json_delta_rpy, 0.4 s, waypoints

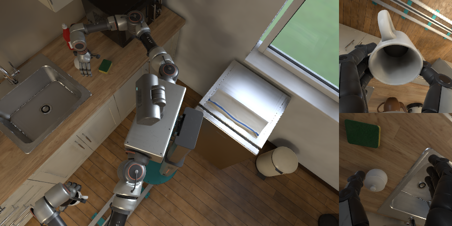R 589 -288 217, -1 0 -100, -25 97 1, 119, tips 0 -69 145, 23 67 147, 0 68 147, -23 67 147. L 332 452 240, 9 6 -99, 2 100 6, 71, tips 0 44 145, 23 -42 147, 0 -45 147, -23 -34 146. Base. Camera -29 349 1454, 2 -38 -93, -95 -30 10

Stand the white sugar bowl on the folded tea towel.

{"right": {"position": {"x": 114.2, "y": -56.5, "z": -23.4}, "rotation": {"roll": -0.1, "pitch": -0.6, "yaw": 0.2}, "thumb": {"thumb_x": 0.0, "thumb_y": 1.9, "thumb_z": 0.0}, "index": {"index_x": 0.0, "index_y": -1.3, "index_z": 0.0}, "middle": {"middle_x": 0.0, "middle_y": 0.0, "middle_z": -0.3}, "ring": {"ring_x": 0.0, "ring_y": -1.3, "ring_z": -0.1}}, "left": {"position": {"x": 0.3, "y": 0.6, "z": 0.8}, "rotation": {"roll": -3.0, "pitch": 6.9, "yaw": -0.2}, "grip": 0.45, "thumb": {"thumb_x": 0.0, "thumb_y": -17.6, "thumb_z": -2.0}, "index": {"index_x": 0.0, "index_y": 12.4, "index_z": -1.1}, "middle": {"middle_x": 0.0, "middle_y": 9.9, "middle_z": -0.3}, "ring": {"ring_x": 0.0, "ring_y": 3.3, "ring_z": -0.7}}}
